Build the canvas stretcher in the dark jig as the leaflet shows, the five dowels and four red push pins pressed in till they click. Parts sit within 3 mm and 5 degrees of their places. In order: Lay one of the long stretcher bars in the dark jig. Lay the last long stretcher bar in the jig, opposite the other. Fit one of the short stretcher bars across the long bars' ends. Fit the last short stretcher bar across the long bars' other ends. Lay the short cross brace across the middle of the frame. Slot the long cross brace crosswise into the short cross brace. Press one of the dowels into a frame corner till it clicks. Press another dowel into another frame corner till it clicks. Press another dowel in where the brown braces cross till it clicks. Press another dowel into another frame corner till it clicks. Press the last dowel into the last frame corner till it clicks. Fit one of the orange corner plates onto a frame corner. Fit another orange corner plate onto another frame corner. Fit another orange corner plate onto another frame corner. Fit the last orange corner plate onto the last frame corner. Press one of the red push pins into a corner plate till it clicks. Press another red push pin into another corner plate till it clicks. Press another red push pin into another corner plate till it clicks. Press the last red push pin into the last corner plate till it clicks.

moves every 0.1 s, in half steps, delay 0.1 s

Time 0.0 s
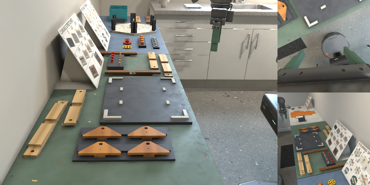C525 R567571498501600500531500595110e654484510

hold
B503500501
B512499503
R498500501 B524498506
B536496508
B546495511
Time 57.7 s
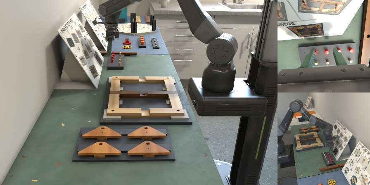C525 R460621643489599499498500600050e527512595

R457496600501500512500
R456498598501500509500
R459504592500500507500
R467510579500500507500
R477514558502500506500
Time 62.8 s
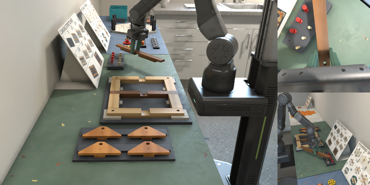C525 R500619628488598516581500559029e555491578

R552502396500544500500
R542504393498542501500
R535504393497542499500
R527502391497544499500
R517502388497542499500
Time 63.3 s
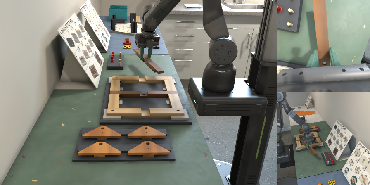C525 R511619600495598520597500523029e563487564

R509500387497532499500
R503496388497520499500
R499496389498510501500
R494496390
R488498391
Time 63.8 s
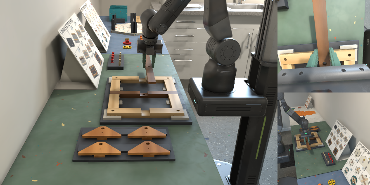C525 R513619571499598521600501503029e567487554

R482498393
R478502398
R476506402
R479514417
R484522435
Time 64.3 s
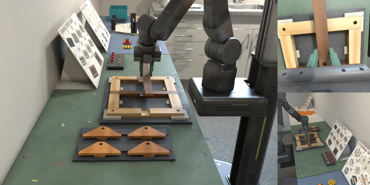C525 R508620544499598521600501503029e562489543

R492526457
R497524475
R500516490499500498500
R501506497
hold
